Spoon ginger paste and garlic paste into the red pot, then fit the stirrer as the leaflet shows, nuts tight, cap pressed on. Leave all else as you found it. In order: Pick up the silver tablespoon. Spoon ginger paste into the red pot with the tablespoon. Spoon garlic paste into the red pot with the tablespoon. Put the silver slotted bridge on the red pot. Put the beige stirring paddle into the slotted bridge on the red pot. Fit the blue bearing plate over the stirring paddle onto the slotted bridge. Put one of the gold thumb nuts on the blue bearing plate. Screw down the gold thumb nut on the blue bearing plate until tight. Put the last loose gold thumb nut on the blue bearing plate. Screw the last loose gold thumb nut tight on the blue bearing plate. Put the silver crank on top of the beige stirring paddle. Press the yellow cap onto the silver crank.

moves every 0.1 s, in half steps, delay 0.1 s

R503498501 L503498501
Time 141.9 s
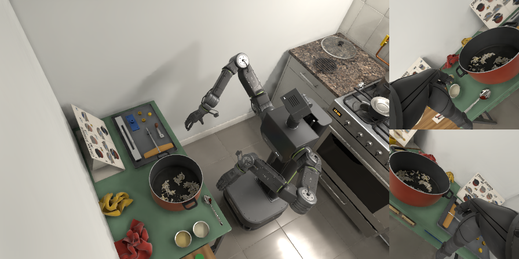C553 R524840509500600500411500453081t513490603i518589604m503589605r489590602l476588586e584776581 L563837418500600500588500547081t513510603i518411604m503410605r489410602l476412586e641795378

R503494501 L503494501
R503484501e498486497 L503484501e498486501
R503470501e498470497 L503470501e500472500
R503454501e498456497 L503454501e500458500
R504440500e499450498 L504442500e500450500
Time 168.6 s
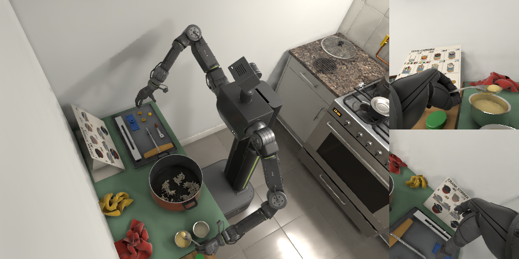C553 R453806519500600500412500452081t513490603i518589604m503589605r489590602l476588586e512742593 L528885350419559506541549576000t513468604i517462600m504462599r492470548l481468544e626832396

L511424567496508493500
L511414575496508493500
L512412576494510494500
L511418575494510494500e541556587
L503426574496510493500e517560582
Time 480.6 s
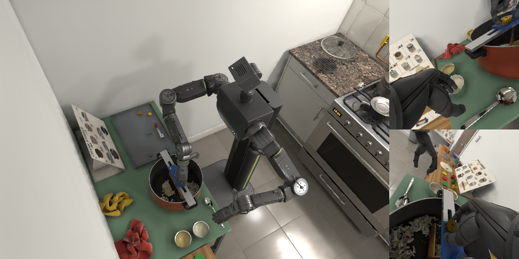C553 R509858427501600500496500400018t512518605i513561605m505536562r492534555l482533550e483793518 L556871387489597521588500548035t513485605i518437605m503437605r490436602l476434592e653830413

hold
Rt500503500i500498500
Rt500505500i500496500
Rt500505500
Rt500505500i500496500
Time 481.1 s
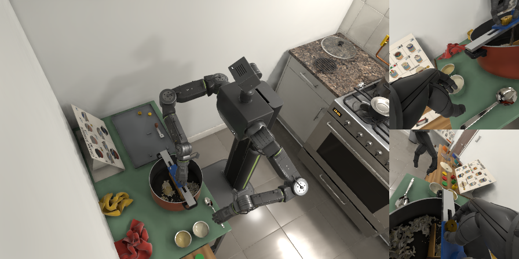C553 R509858427501600500496500400014t512520605i513559605m505536562r492534555l482533550e483793518 L556871387489597521588500548035t513485605i518437605m503437605r490436602l476434592e653830413

Rt500501500i499500500
Rt500505499i500496499m500500499r500500499
Rt501509498i501491498m500500497r500500497l501501498
hold
Rt501509497m500500497
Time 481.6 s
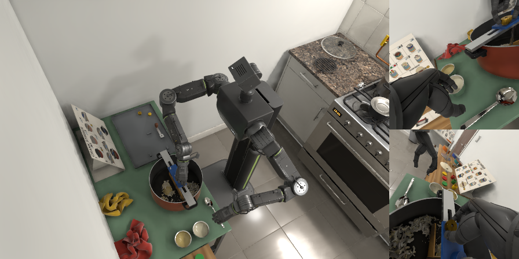C553 R509858427501600500496500400012t513522605i513557605m505536560r492534554l482533549e483793518 L556871387489597521588500548035t513485605i518437605m503437605r490436602l476434592e653830413

Rm500500497r500500498l500500498
Rr500500498
Rt500509498i501492498m500500497r500500498l500500498
hold
Rm500500497r500500498l500501498
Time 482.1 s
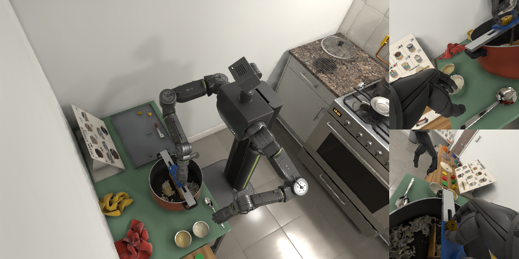C553 R509858427501600500496500400012t513522604i513557605m505536556r492534551l482533546e483793518 L556871387489597521588500548035t513485605i518437605m503437605r490436602l476434592e653830413

hold
hold
Rm500501499r500501498l500501498
hold
hold
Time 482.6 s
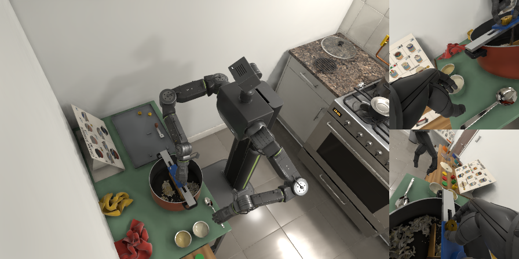C553 R509858427501600500496500400012t513522604i513557605m505537553r492534548l482535543e483793518 L556871387489597521588500548035t513485605i518437605m503437605r490436602l476434592e653830413

hold
Rr500501499
hold
hold
Rt501504499i501496499m500500501r500499501l500500501
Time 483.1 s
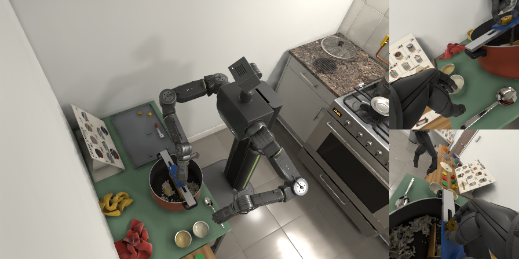C553 R509858427501600500496500400012t513522604i513557605m505537553r492535547l482535543e483793518 L556871387489597521588500548035t513485605i518437605m503437605r490436602l476434592e653830413

Rt500496500i500504500m500500502r500499502
Rt498495500i501505500r500499503l500499502
Rt493497500i507503500m500500502
Rt487502500i512498500m500500502r500500502l501499502
Rt485507500i514493500m500500502
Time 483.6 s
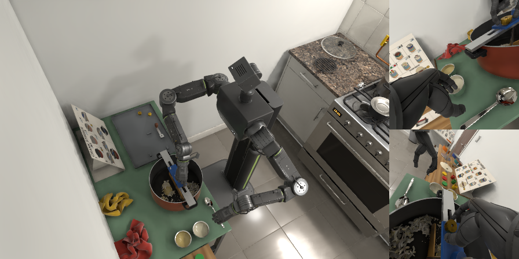C553 R509858427501600500496500400019t509518604i517561605m505537555r492534550l482534544e483793518 L556871387489597521588500548035t513485605i518437605m503437605r490436602l476434592e653830413

Rt490508500i509492500r500500502
Rt498509500i502492499m500500501
Rt506511499i496490498m500500501l500500501
Rt509511499i494489497
Rt509506500i495493499m500500501
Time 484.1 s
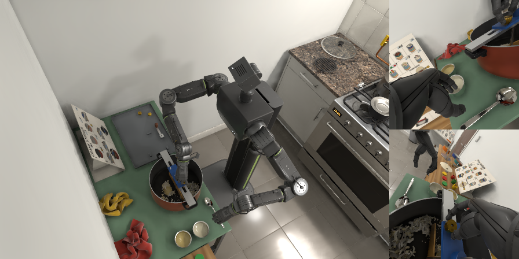C553 R509858427501600500496500400003t499528604i526550604m505537558r492534552l482534546e483793518 L556871387489597521588500548035t513485605i518437605m503437605r490436602l476434592e653830413

Ri495494498
Rt509505499i494495498
Rt510505498i493495497r500500501
Rt511506498i493495497
Rt512507497i494494497
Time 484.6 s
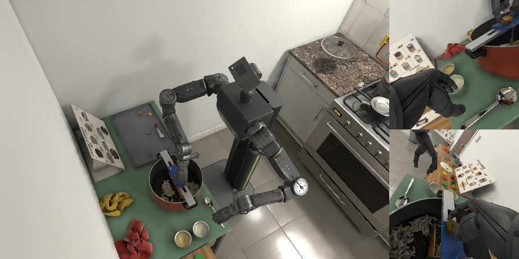C553 R509858427501600500496500400007t502525604i522553605m505537558r492534552l482534546e483793518 L557871387489597521588500548035t513485605i518437605m503437605r490436602l476434592e653830413

Rt511508498i494493498m500500501
Rt511509497i495492498
R502498503t509510497
Rt504499500i497501500
Rt502496500i498504500
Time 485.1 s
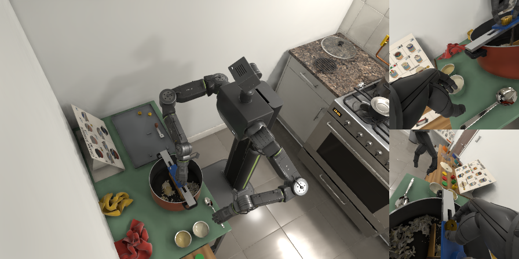C553 R509858427501600500496500400012t513522604i513557605m505537559r492534553l482534547e483793518 L556871387489597521588500548035t513485605i518437605m503437605r490436602l476434592e653830413

Rt501495500i499505500
Rt496497500i504503500
Rt489500500i511500500
Rt484505500i515495500
Rt486508500i513493500
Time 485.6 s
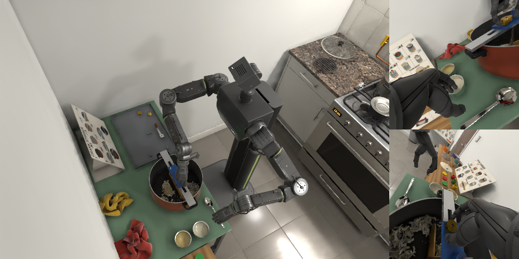C553 R509858427501600500496500400018t507518605i519561605m505537559r492534553l482534547e483793518 L556871387489597521588500548035t513485605i518437605m503437605r490436602l476434592e653830413

Rt494509499i506492499
Rt502510499i498490498
Rt508511499i494489497
Rt509507500i494492498
Rt509506500
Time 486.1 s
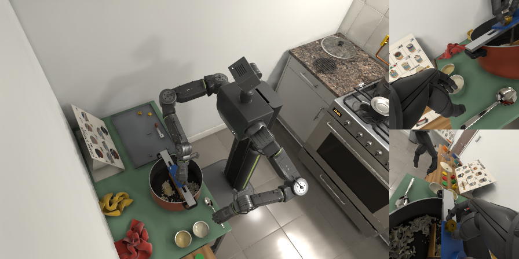C553 R509858427501600500496500400002t499528604i526550604m505537559r492534553l482534547e483793518 L556871387489597521588500548035t513485605i518437605m503437605r490436602l476434592e653830413

Rt509505499i495495498
Rt510505499i495495498
Rt511506498i494495497
Rt511507498i493494498
Rt511508498i493493498
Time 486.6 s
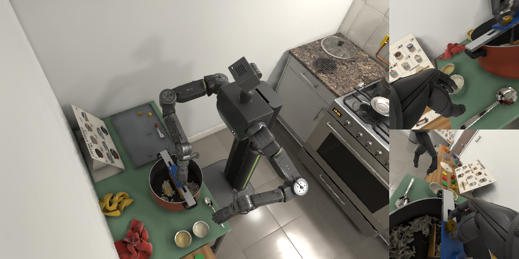C553 R509858427501600500496500400008t504525604i521554605m505537559r492534553l482534547e483793518 L556871387489597521588500548035t513485605i518437605m503437605r490436602l476434592e653830413

Rt511509498i494492498
hold
Rt505499500i497501500
Rt503497500i498503500
Rt503495499i499505499
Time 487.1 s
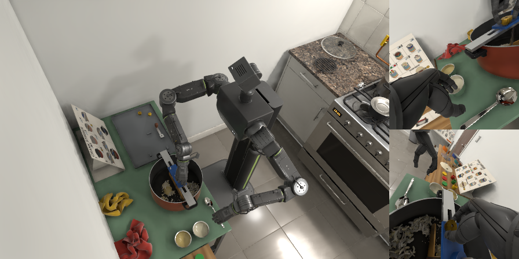C553 R509858427501600500496500400013t512522605i513557605m505537559r492534553l482534547e483793518 L556871387489597521588500548035t513485605i518437605m503437605r490436602l476434592e653830413

Rt499496499i501504499
Rt492498500i508502500
Rt485503500i513497500
Rt484507500i515493500
Rt490509500i509492500
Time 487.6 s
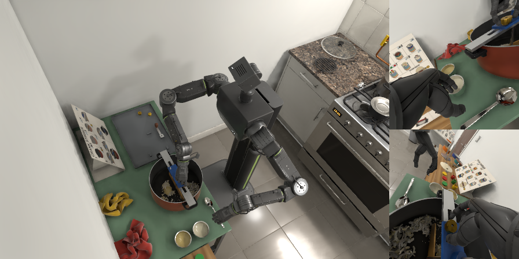C553 R509858427501600500496500400017t503519605i522560605m505537559r492534553l482534547e483793518 L556871387489597521588500548035t513485605i518437605m503437605r490436602l476434592e653830413

Rt499510499i501491499
Rt507511499i495489498
Rt509511499i493489498
Rt509506500i495494499
Rt509505500
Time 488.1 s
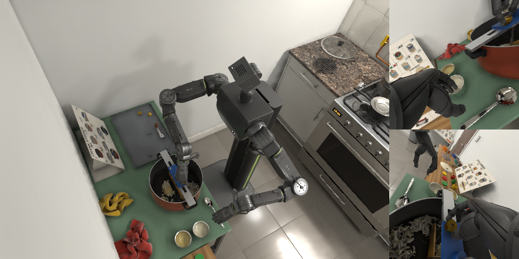C553 R509858427501600500496500400002t499529604i525550605m505537559r492534553l482534547e483793518 L556871387489597521588500548035t513485605i518437605m503437605r490436602l476434592e653830413

Rt510505499i495495497
Rt510505498i494495497
Rt511506498i493495497
Rt511507497i493494497
Rt511508497i494493497
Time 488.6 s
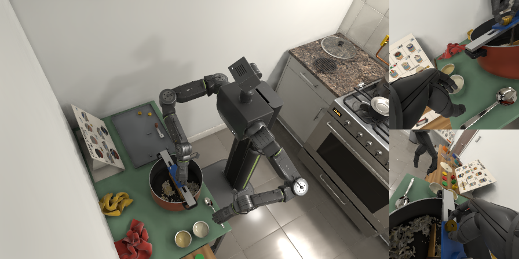C553 R509858427501600500496500400009t505524604i519554605m505537559r492534553l482534547e483793518 L556871387489597521588500548035t513485605i518437605m503437605r490436602l476434592e653830413

Rt510509497
Ri498491498
Rt503498500i498502500
Rt502495500i498505500
Rt500495500i499505500
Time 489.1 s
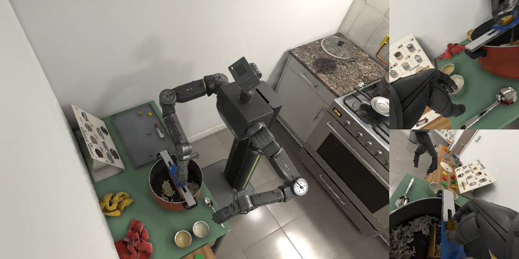C553 R509858427501600500496500400013t513522604i513558605m505537559r492534553l482534547e483793518 L556871387489597521588500548035t513485605i518437605m503437605r490436602l476434592e653830413

Rt495497500i505503500
Rt487501500i511499500
Rt484505500i515494500
Rt487508500i511492500
Rt496509500i505492500
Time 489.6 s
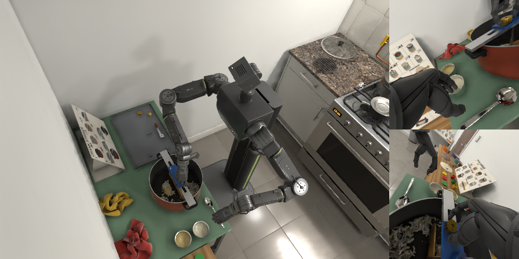C553 R509858427501600500496500400014t500521604i525558605m505537559r492534553l482534547e483793518 L556871387489597521588500548035t513485605i518437605m503437605r490436602l476434592e653830413

Rt504511500i497490499
Rt509511499i494489497
Rt509507500i494492498
Rt509506500i495494498
Rt510505500i495495498
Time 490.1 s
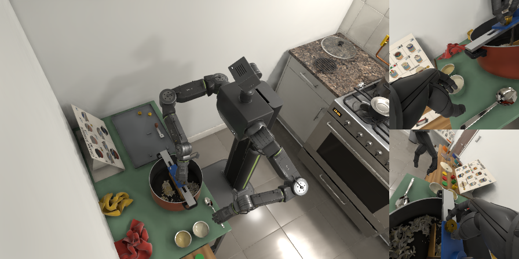C553 R509858427501600500496500400003t499528604i525551605m505537559r492534553l482534547e483793518 L556871387489597521588500548035t513485605i518437605m503437605r490436602l476434592e653830413

Rt510506498i494495497
Rt511506498i494494497
Rt511507497i493494497
Rt511508497i494493497
Rt510509497i494492497
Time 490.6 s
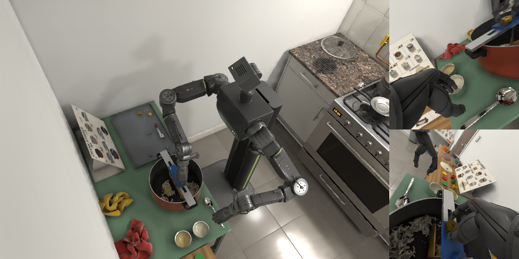C553 R509858427501600500496500400010t506524604i518555605m505537559r492534553l482534547e483793518 L556871387489597521588500548035t513485605i518437605m503437605r490436602l476434592e653830413

Rt509510497i497491498
Rt504499500i498501500
Rt502496500i499504500
R502498503t501495500i499505500
Rt497496500i502504500
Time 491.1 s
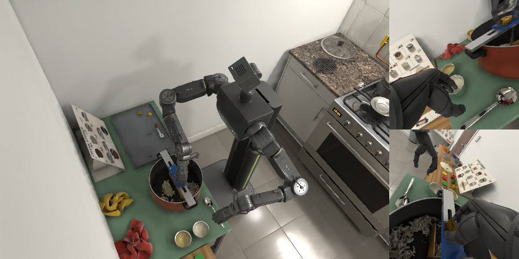C553 R509858427501600500496500400015t514520604i512559605m505537559r492534553l482534547e483793518 L556871387489597521588500548035t513485605i518437605m503437605r490436602l476434592e653830413

Rt490499500i509500500
Rt485504500i514496500
Rt485508500i514493500
Rt492509500i508492500
Rt501510500i500491499
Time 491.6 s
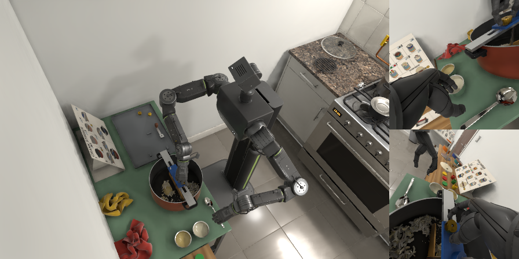C553 R509858427501600500496500400012t497522605i527557605m505537559r492534553l482534547e483793518 L556871387489597521588500548035t513485605i518437605m503437605r490436602l476434592e653830413

Rt508511499i495489498
Rt509510499i494490497
Rt509506499i495494498
hold
Rt510505499i494495498
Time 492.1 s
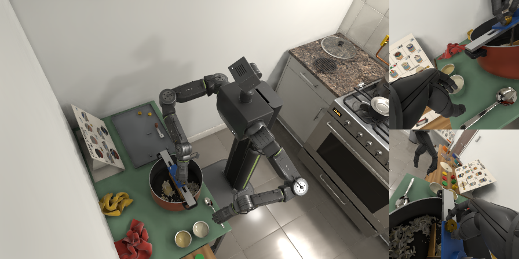C553 R509858427501600500496500400003t500528604i525551605m505537559r492534553l482534547e483793518 L556871387489597521588500548035t513485605i518437605m503437605r490436602l476434592e653830413

Rt511506498i494495497
Rt512506498i493495497
Rt512508497i493494497
Rt511509497i494492497
Rt509510497i495491498
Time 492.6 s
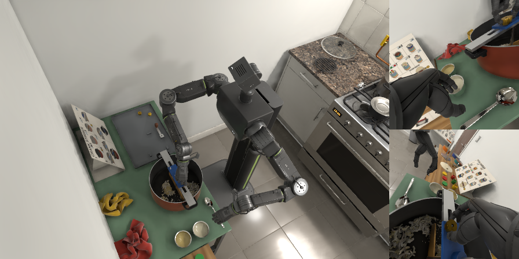C553 R509858427501600500496500400011t508523604i517556605m505537559r492534553l482534547e483793518 L556871387489597521588500548035t513485605i518437605m503437605r490436602l476434592e653830413

hold
Rt503498500i498503500
Rt501495500i499505500
Rt500495500i501505500
Rt493497500i506502500
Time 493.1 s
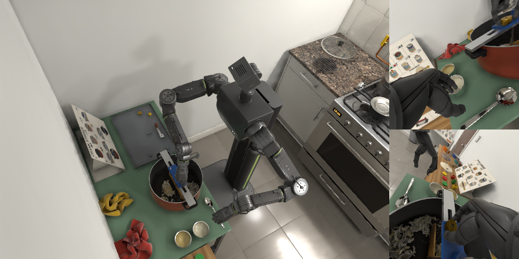C553 R509858427501600500496500400016t514520604i512560605m505537559r492534553l482534547e483793518 L556871387489597521588500548035t513485605i518437605m503437605r490436602l476434592e653830413

Rt487502500i513498500
Rt484507500i515493500
Rt489508500i511492500
Rt497509500i503491499
Rt505511499i496490498
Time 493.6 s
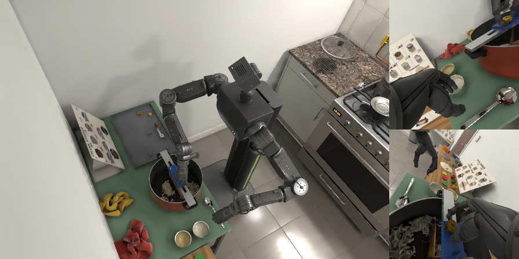C553 R509858427501600500496500400009t497524605i529555605m505537559r492534553l482534547e483793518 L556871387489597521588500548035t513485605i518437605m503437605r490436602l476434592e653830413

Rt509511499i493489497
Rt509506500i494493498
Rt509505500i495494498
Rt510505499i495495498
Rt510506498i494495497
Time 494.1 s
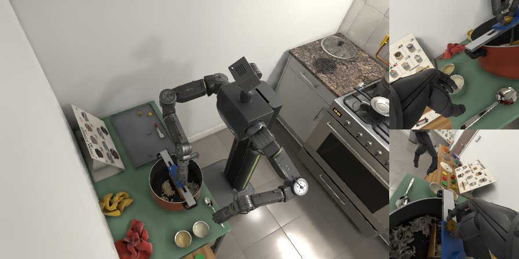C553 R509858427501600500496500400004t500527605i524551605m505537559r492534553l482534547e483793518 L556871387489597521588500548035t513485605i518437605m503437605r490436602l476434592e653830413

Rt511506498i493495497
Rt511507497i493494497
Rt511508497i494493497
Rt510509497i495492497
Ri497491498
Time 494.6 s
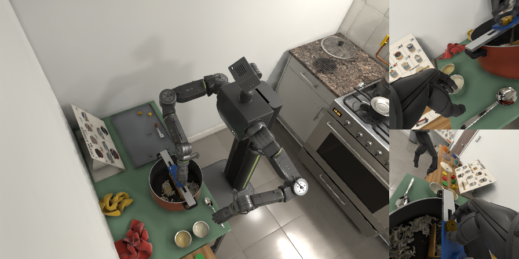C553 R509858427501600500496500400011t509523604i515556605m505537559r492534553l482534547e483793518 L556871387489597521588500548035t513485605i518437605m503437605r490436602l476434592e653830413

Rt504499500i498502500
Rt502496500i499505500
Rt501495500
Rt496496500i504503500
Rt488500500i510499500
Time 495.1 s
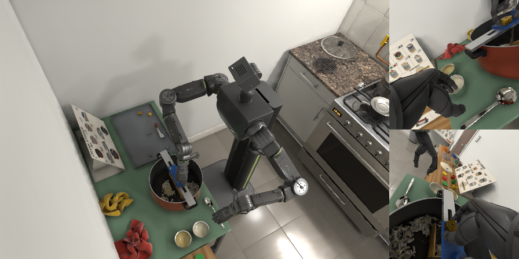C553 R509858427501600500496500400017t514519604i512561605m505537559r492534553l482534547e483793518 L557871387489597521588500548035t513485605i518437605m503437605r490436602l476434592e653830413

Rt484505500i515495500
Rt485508500i513493500
Rt494509500i506492500
Rt502510500i498490499
Rt509511499i494489498
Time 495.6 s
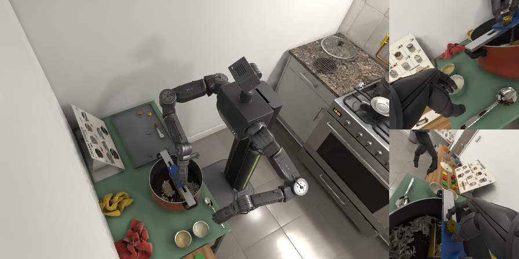C553 R509858427501600500496500400007t497526605i528554605m505537559r492534553l482534547e483793518 L556871387489597521588500548035t513485605i518437605m503437605r490436602l476434592e653830413

Rt510507500i494492498
hold
Rt509505500i495494498
Rt510506498i495495497
Rt511506498i494495497
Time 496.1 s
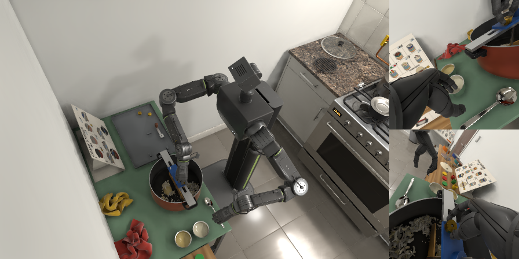C553 R509858427501600500496500400005t501527605i524551605m505537559r492534553l482534547e483793518 L556871387489597521588500548035t513485605i518437605m503437605r490436602l476434592e653830413

Rt511507497i493494497
Rt511508498i493493498
Rt511509497i494492497
hold
Rt505499500i497501500
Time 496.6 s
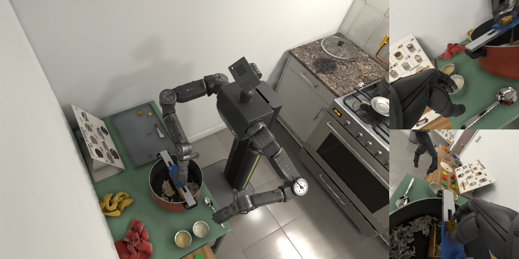C553 R509858427501600500496500400011t511523605i514556605m505537559r492534553l482534547e483793518 L556871387489597521588500548035t513485605i518437605m503437605r490436602l476434592e653830413

Rt502497500i498503500
R502498503t502495500i499505500
Rt498496500i501504500
Rt492498500i508501500
Rt485503500i513497500
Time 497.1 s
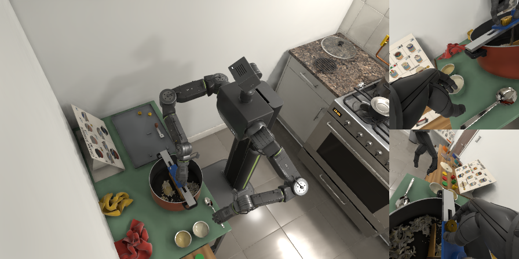C553 R509858427501600500496500400018t513518605i513561605m505537559r492534553l482534547e483793518 L557871387489597521588500548035t513485605i518437605m503437605r490436602l476434592e653830413

Rt485507500i515493500
Rt490509500i509492500
Rt499510499i501491499
Rt507511499i495489498
Rt509511499i493489497
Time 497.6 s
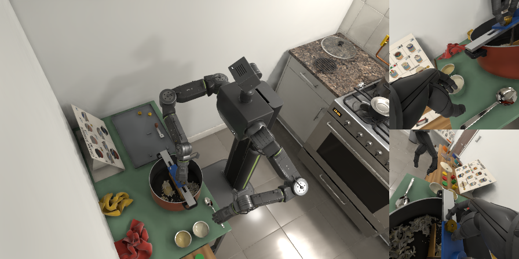C553 R509858427501600500496500400004t497528605i527551605m505537559r492534553l482534547e483793518 L556871387489597521588500548035t513485605i518437605m503437605r490436602l476434592e653830413

Rt509506500i495494498
Rt509505500
Rt511505499i495495498
Rt511505498i494495497
Rt512506498i493494497
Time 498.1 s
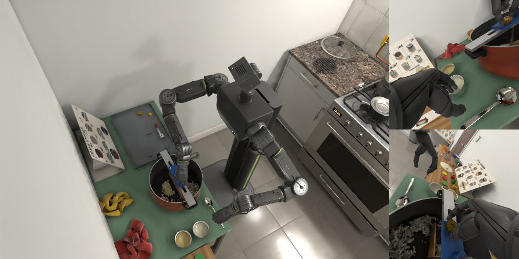C553 R509858427501600500496500400006t501526605i524552605m505537559r492534553l482534547e483793518 L556871387489597521588500548035t513485605i518437605m503437605r490436602l476434592e653830413

Rt511507497i493494497
Rt511509497i494492497
Ri495492497
Rt508510497i498491498
Rt504498500i498502500
